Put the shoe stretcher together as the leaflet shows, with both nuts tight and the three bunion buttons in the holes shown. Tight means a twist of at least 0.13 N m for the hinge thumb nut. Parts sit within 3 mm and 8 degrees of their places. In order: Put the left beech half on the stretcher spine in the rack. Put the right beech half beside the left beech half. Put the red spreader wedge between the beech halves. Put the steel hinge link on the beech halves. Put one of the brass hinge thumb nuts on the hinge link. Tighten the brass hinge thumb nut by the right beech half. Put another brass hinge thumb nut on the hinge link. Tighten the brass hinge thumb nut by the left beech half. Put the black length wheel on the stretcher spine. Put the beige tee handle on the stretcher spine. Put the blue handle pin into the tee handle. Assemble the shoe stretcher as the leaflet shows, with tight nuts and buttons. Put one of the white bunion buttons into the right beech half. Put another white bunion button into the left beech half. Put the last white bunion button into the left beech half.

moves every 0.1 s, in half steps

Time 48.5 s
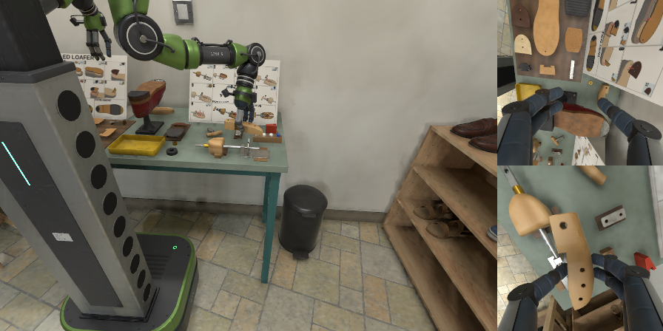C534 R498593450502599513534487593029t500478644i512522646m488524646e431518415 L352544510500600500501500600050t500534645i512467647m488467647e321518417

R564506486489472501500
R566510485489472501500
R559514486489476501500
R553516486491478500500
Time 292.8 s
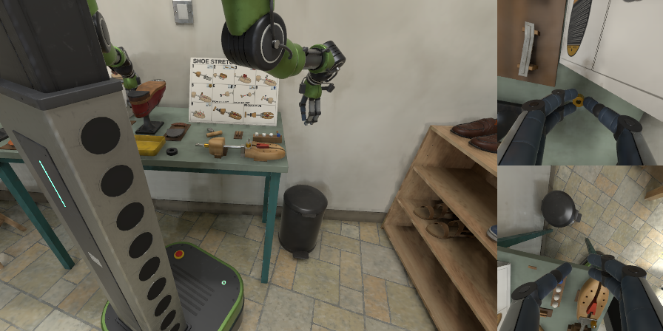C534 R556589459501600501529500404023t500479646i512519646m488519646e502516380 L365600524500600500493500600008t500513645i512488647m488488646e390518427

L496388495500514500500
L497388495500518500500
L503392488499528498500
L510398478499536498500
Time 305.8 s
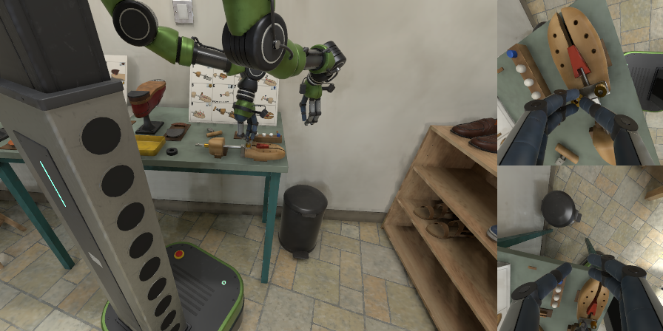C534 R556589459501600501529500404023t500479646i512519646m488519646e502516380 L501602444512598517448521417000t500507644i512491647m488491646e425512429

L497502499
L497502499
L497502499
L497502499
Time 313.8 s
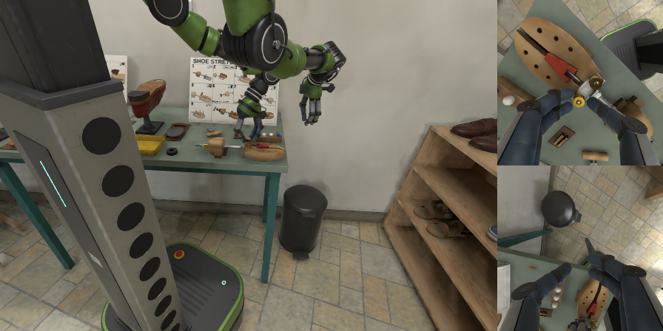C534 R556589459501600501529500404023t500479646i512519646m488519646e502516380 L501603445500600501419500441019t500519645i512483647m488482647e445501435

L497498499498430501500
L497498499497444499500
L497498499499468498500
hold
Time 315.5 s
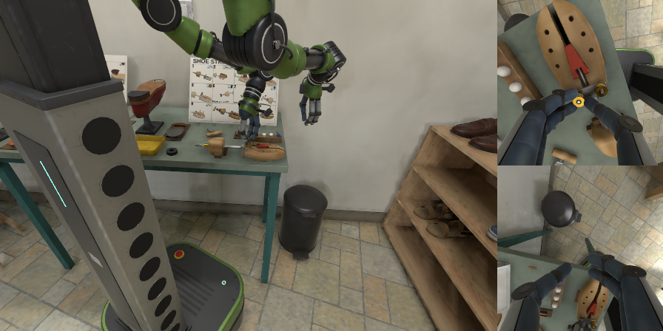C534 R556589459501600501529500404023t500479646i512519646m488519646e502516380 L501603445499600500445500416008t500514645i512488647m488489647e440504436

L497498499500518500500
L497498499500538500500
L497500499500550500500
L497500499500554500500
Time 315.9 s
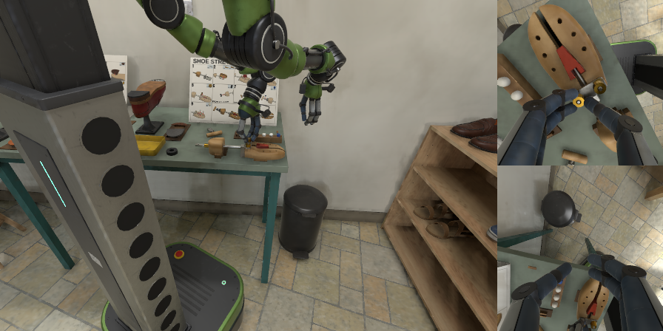C534 R556589459501600501529500404023t500479646i512519646m488519646e502516380 L501603445500600500431500428008t500514645i512489647m488489646e443502436

L497498499500554500500t500494497m500504498
L497498499500554500500t500493497i500506498m500505498
L497498499500554500500t500492497i500507498
L496498500500556500500i500507497m500506498
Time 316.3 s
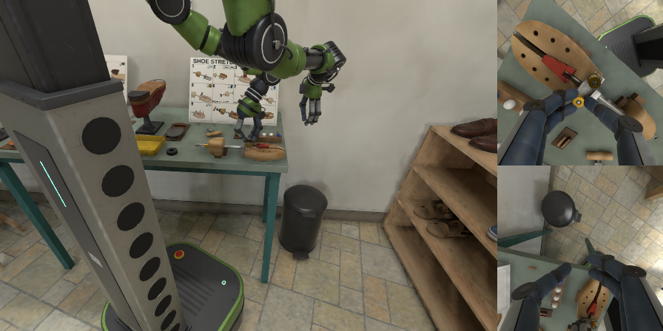C534 R556589459501600501529500404023t500479646i512519646m488519646e502516380 L501603445500600500411500455007t500514645i512489647m488489646e447499435

L496498500500556500500
L496498500500554500500
L497498499500554500500
L497498499502554499500t500494498i500505498m500503499
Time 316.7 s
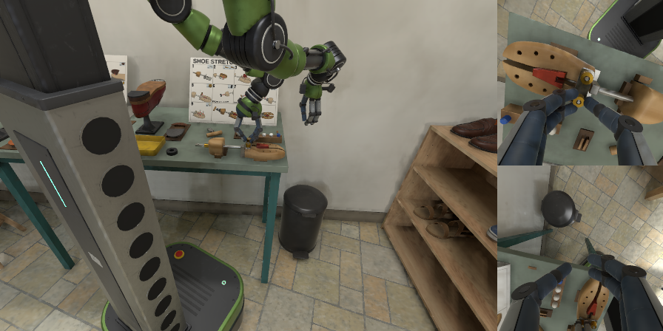C534 R556589459501600501529500404023t500479646i512519646m488519646e502516380 L501603445500600500401500487007t500514645i512489647m488490646e448499433

L497498499502554499500m500504499
L497498499502554499500t500493497i500506498m500504498
L497498499500556500500t500492497i500507498m500505498
L497498499500556500500m500506498
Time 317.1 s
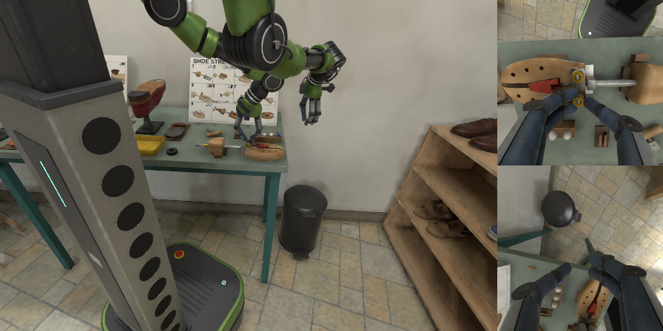C534 R556589459501600501529500404023t500479646i512519646m488519646e502516380 L501603445500600500402500521007t500514645i512489647m488489646e446501430

L497498499500554500500
L497498499502550499500i500507497
L497498499502536499500
hold
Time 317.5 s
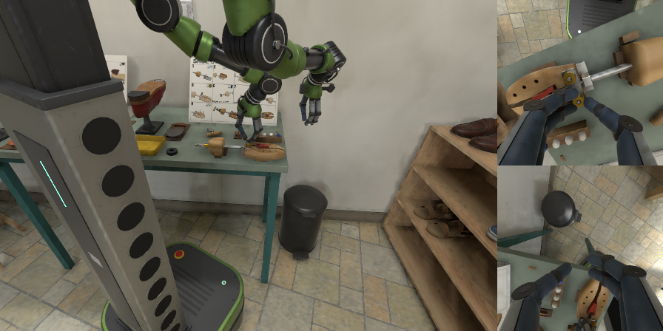C534 R556589459501600501529500404023t500479646i512519646m488519646e502516380 L501603446500600500413500550007t500514645i512489647m488489646e442504427

Lt500493498i500506498m500505498
Lt500492497
Lt500493498
Lt500496499i500504499m500503499
Lt500499500i500501500m500501500
Lt500501500i500499500m500499500
Lt500502500i500498500m500498500
Lt500503500i500497500m500496500
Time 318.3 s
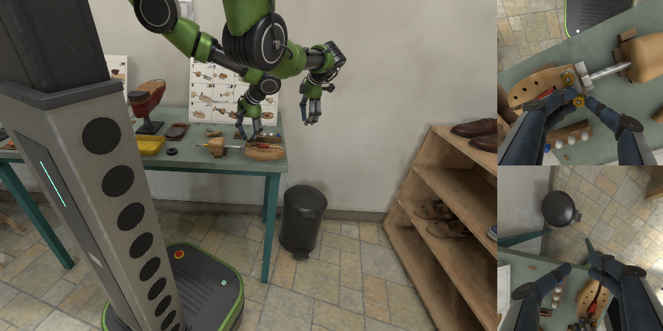C534 R556589459501600501529500404023t500479646i512519646m488519646e502516380 L501603446500600501414500552011t500516646i512487647m488488647e441504427

Lt500504500i500496500m500496500
Lm500496500
Lt500501500
Li500497500m500498500
hold
L497498499500496500500i500499499
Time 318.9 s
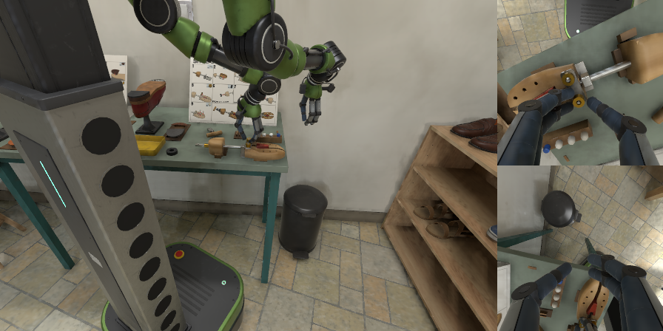C534 R556589459501600501529500404023t500479646i512519646m488519646e502516380 L501603445500600501414500552018t500518646i512483647m488483647e441504427

L497498499500476500500
L497498499500452500500
L496498500500436500500
L496498500500430500500
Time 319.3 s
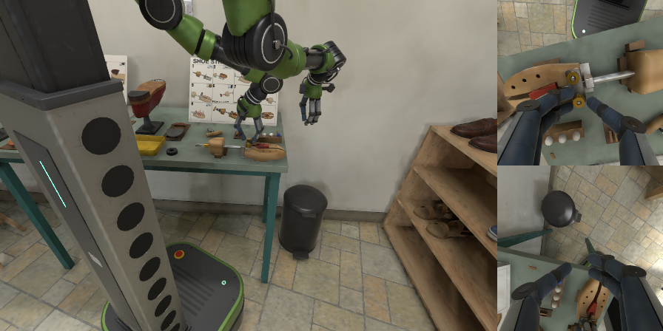C534 R556589459501600501529500404023t500479646i512519646m488519646e502516380 L501603445500600501405500530018t500518646i512483646m488483647e445502428

L496498500500430500500
L497498499499430498500
L495498498497430499500
L495498498498430501500
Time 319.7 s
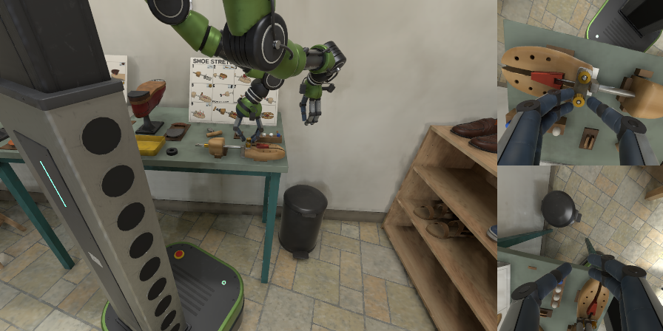C534 R556589459501600501529500404023t500479646i512519646m488519646e502516380 L501603445500600500401500487018t500518646i512483646m488483647e447499432

L497498499498430501500
L499498498500430500500
L497498499500430500500
L497496497499430498500
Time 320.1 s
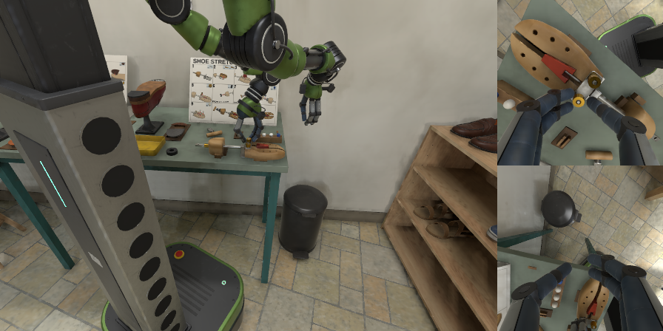C534 R556589459501600501529500404023t500479646i512519646m488519646e502516380 L501603445499600500416500446018t500518646i512483646m488483647e446500435

L497496499499430498500
L497498499499434498500
L497498499500454500500
hold
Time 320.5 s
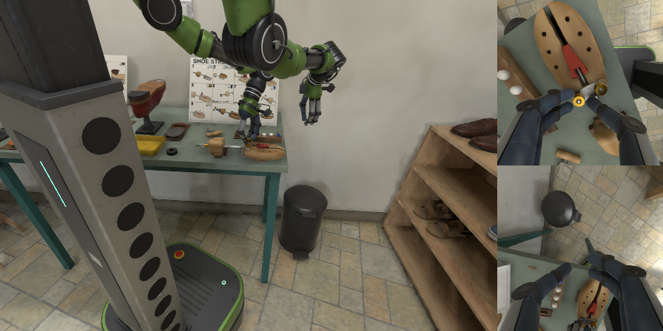C534 R556589459501600501529500404023t500479646i512519646m488519646e502516380 L501602445500600500443500418018t500518646i512483646m488483647e440504436

hold
hold
hold
Lt500495500i500504500m500505500
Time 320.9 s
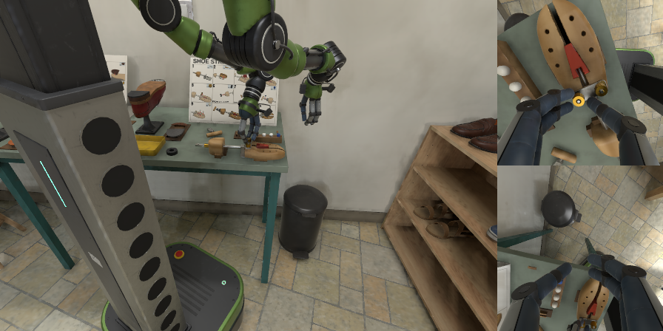C534 R556589459501600501529500404023t500479646i512519646m488519646e502516380 L501603445499600500446500416018t500518646i512483646m488483647e439504436

hold
Lt500494500i500505500m500505500
Lt500494500i500505500m500506500
Lt500500499i500499500m500506500
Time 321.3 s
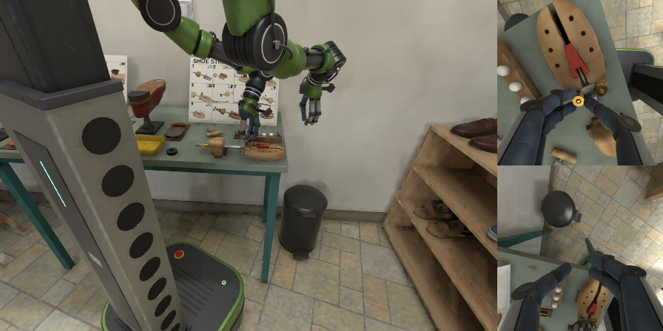C534 R556589459501600501529500404023t500479646i512519646m488519646e502516380 L501602445499600500445500416009t500514646i512486647m488488647e439504436

Lt500497499i500502499m500502499
L497500499500504500500t500494497i500504498m500503498
L497500499500520500500t500492497i500506498m500504497
L497500499500536500500
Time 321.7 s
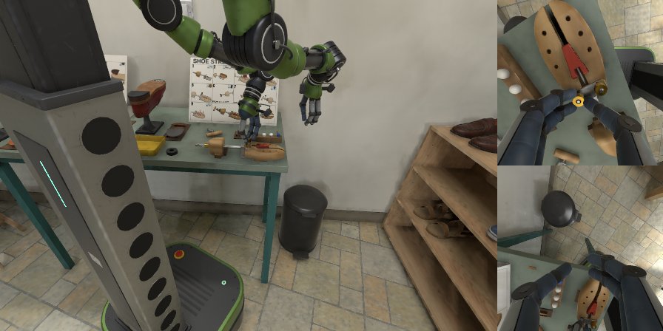C534 R556589459501600501529500404023t500479646i512519646m488519646e502516380 L501603445499600500440500420008t500513646i512487646m488489646e440504436

L498498501500550500500
L496498502500554500500
L498498501500554500500
L497498499500554500500t500492497m500505498
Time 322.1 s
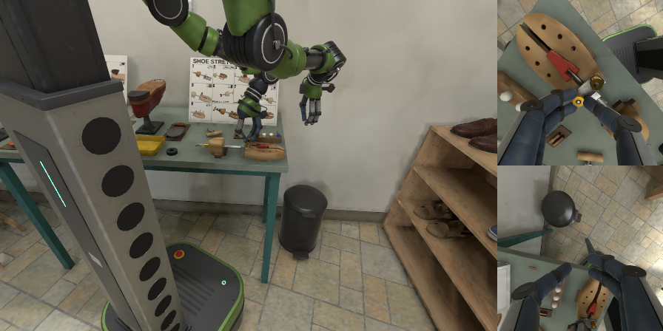C534 R556589459501600501529500404023t500479646i512519646m488519646e502516380 L501603445500600500417500444008t500513645i512487646m488489646e445500436

L497498499500554500500
L496498500500556500500t500491497i500506498m500506498
L497498499500556500500
L497498499500554500500t500494498i500505499m500504499
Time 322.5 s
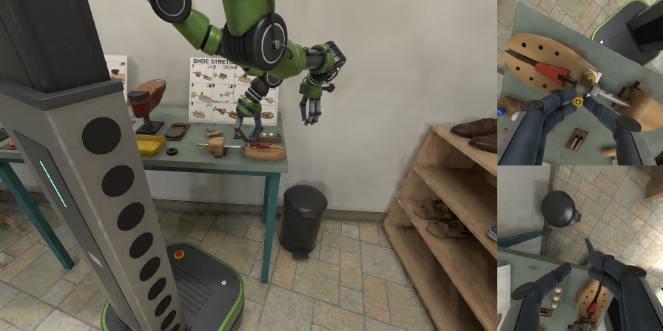C534 R556589459501600501529500404023t500479646i512519646m488519646e502516380 L501603445500600500403500475008t500513645i512487646m488489646e448499434

L497498499500554500500t500493497i500505498
L498498501502554499500t500492497m500505498
L497498499502554499500i500506498m500506498
L497498499502554499500t500491497
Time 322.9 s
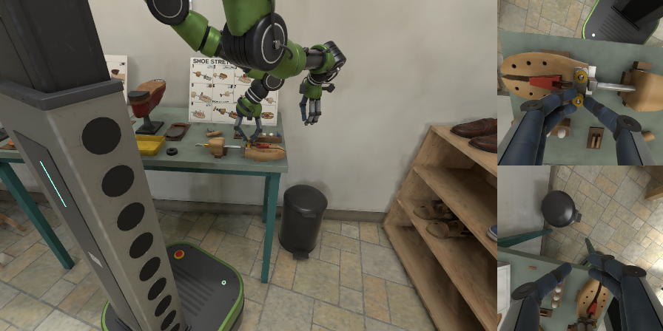C534 R556589459501600501529500404023t500479646i512519646m488519646e502516380 L501603445500600500400500509008t500513645i512487646m488489646e447500431

L497498499500554500500
L497498499500554500500
L497498499500554500500m500507497
L497498499502552499500
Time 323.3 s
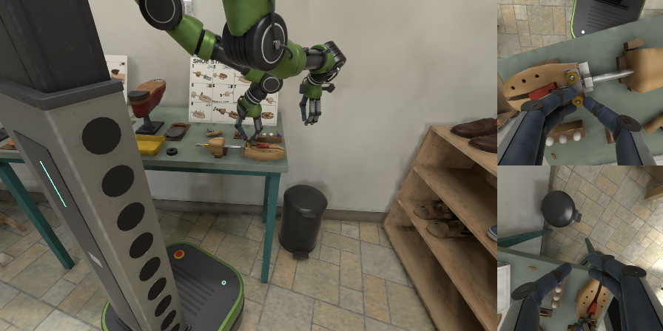C534 R556589459501600501529500404023t500479646i512519646m488519646e502516380 L501603446500600500409500541007t500512646i512487647m488489647e444502428

L497498499502536499500
hold
Lt500493497m500506498
Lt500492497
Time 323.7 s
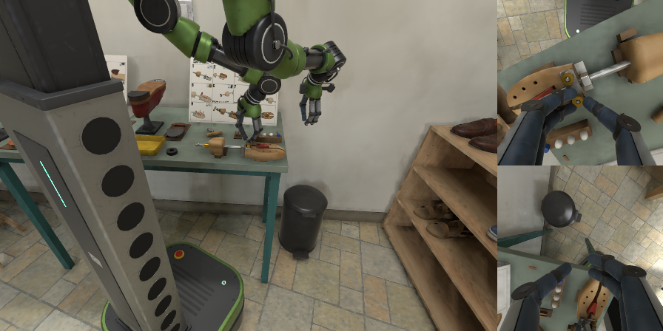C534 R556589459501600501529500404023t500479646i512519646m488519646e502516380 L501603446500600501414499552007t500512646i512487647m488488647e441504427

Lt500491496i500507497m500507497
Lt500494498i500504499m500504499
Lt500498499i500501499m500502499
Lt500501500i500499500m500499500
Lt500502500i500498500m500498500
Lt500503500i500497500m500497500
Lt500504500i500495500m500496500
Lt500505500m500495500
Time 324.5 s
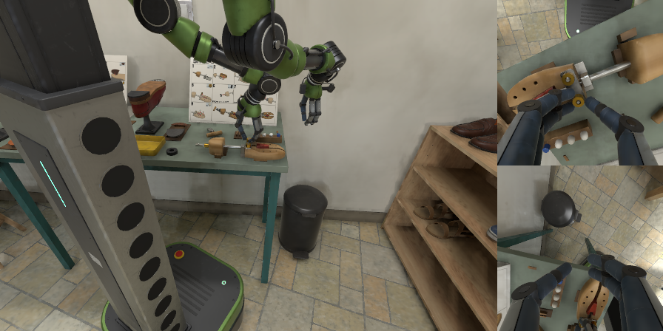C534 R556589459501600501529500404023t500479646i512519646m488519646e502516380 L501603446500600501414499551016t500517646i512483647m488485647e441504427

Lt500503500i500498500
Lm500498500
hold
L497498499500496500500
L497498499500476500500
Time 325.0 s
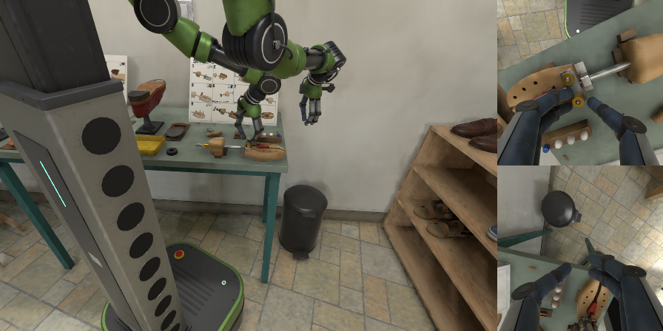C534 R556589459501600501529500404023t500479646i512519646m488519646e502516380 L501603446500600501414499551020t500519646i512482647m488482647e441504427

L497498499500454500500
L497498499500438500500
L497498497500430500500
L497498499499430498500
